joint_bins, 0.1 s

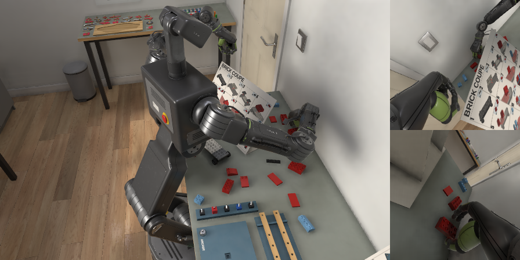R joints 60 31 -74 70 83 -44 -49, 592 -119 39, 23 -7 -97, 30 96 0, 48, tips 15 15 124, 23 78 126, 6 78 125, -10 40 66, -21 39 60. L joints 63 66 -37 114 89 -82 2, 445 269 324, 0 -1 -100, -77 64 -1, 0, tips 17 -42 106, 20 -51 108, 7 -45 64, -10 -42 57, -21 -42 52. Torso joints 466. Base. Camera -376 -819 1061, 36 65 -68, 85 -52 -5

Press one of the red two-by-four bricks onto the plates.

126 127 128 125 128 130 125 128 128 128 128 128 128 128 128 128 128 128 128 128 128 128 128 128 128 128 128 128 128 128 0 128 128 128 128 128 128 128 128 128 128 128 128 128 128 128 128 128 128 128
